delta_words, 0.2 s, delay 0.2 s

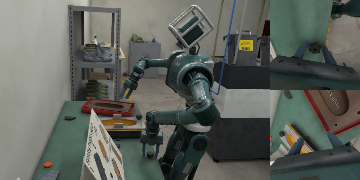R -42 531 1457, -41 90 -13, 44 32 84, 80. L 116 676 1022, 0 100 1, 100 0 -5, 54. Base. Camera 697, 2 31 95, 100 -6 0

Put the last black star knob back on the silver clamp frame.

R right 0 L right 0 tipaway 0 close 40
